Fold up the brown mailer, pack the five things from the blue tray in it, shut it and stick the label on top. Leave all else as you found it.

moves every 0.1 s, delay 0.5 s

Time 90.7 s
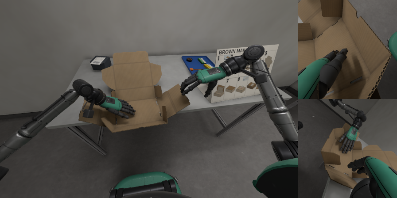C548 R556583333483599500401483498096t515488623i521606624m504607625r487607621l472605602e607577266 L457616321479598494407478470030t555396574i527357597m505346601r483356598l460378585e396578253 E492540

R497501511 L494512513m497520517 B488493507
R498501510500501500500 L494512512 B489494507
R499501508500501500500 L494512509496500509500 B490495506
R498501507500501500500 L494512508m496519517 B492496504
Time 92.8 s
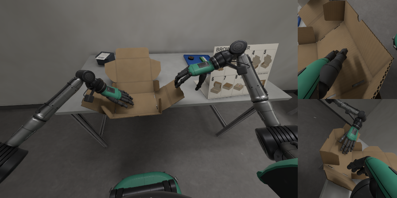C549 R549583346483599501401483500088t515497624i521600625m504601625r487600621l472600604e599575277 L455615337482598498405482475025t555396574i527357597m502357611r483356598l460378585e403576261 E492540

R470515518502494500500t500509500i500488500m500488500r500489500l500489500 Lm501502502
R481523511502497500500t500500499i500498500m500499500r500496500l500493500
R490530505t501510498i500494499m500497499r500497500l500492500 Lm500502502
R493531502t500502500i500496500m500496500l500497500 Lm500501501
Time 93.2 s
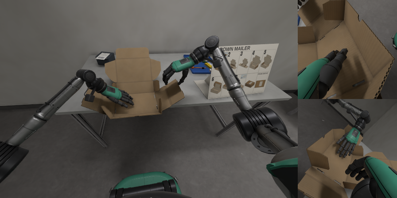C549 R533585357485599500402485486057t515513624i521584625m504585625r487583621l473592608e585571291 L455615337481598498405481475025t555396574i527357597m502356611r483356598l460378585e403576262 E492540

R495531501m500495500r500498500l500497500
R496527502i501500500m500500501 Lm501500500
R498517501t501510498i500494499m500498499 Lm501501501
Rt499500500i500500499m500498500l500499500 Lm501500501
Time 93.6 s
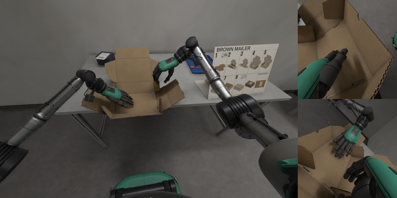C549 R520591364486599501404486476034t515523624i521571626m504572625r487570621l473576609e574568298 L455615337481598497405481475026t555396574i527357597m503353609r483356598l460378585e404576262 E492540

Rt500504499i500497499m500497499 Lm501500500
Rt499495501i500503500m500499500
Ri500502501 Lm501498497
Lm501499499
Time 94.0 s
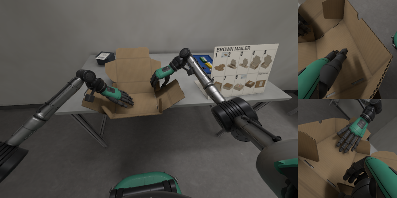C549 R517604365486599501404486476028t515526624i521568625m504569625r487569621l472571609e571571296 L454615337480598497405480475027t555396574i527357597m503351607r483356598l460378585e403576262 E492540

R501500500 Lm501499499
hold
R501499499500499500500 Lm501501501
hold
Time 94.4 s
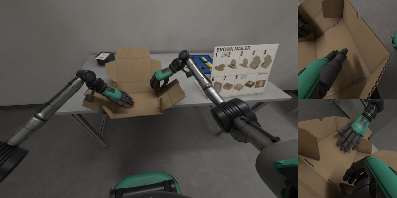C549 R517605365486599501404486476022t515529624i521566624m504567625r487568621l472570609e571571296 L454615336480598497405480475028t555396574i527357597m504349605r483356598l460378585e403576262 E492540

R500500500
hold
Rt500505500i500495500m500496500r500495500l500495500
hold
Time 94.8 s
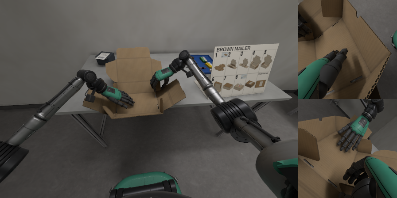C549 R517605365486599501404486476027t515526624i521568625m504567625r487568621l472570609e571571296 L454616336479598496406479475029t555396574i527357597m504347602r483356598l460378585e404576262 E492540

Ri500495500m500496500r500495500l500495500
Rt500504500i500495500m500496500r500495500l500494500
Ri500495500m500496500r500495500l500494500
Rt500504500i500494500m500496500r500495500l501494500
Rt500504500i500494500m500496500r500495500l501494500
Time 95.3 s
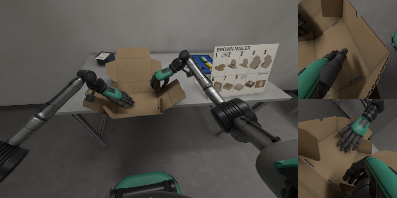C549 R517605365486599501404486475022t515528624i521565625m504565625r487566621l472568609e571571296 L454616336479598496406479475030t555396574i527357597m504347602r483356598l460378585e404576262 E492540

Rt500504500i500494500m500496500r500495500l500494500
Rt500504500i500494500m500496500r500495500l500495500
Rt500505500m500495500r500495500
Rt500499500m500495500
